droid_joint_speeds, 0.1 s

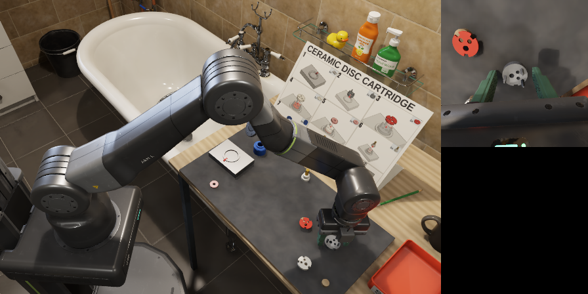R joints -7 62 62 0 56 -86, 692 14 31, 0 0 -100, 100 6 0, 56. Torso joints 491. Base. Camera 428 -449 903, -4 66 -75, 100 7 0

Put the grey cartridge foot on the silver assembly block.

[0.00, 0.00, 0.00, 0.00, 0.01, 0.00, 0.54, 0.000, 0.000, 0.000, 0.00]
